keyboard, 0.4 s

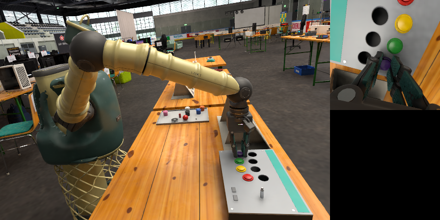R 222 437 667, 0 100 0, -99 0 15, 21. Base. Camera 515, -5 34 94, 99 13 0

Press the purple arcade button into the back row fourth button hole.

> z15
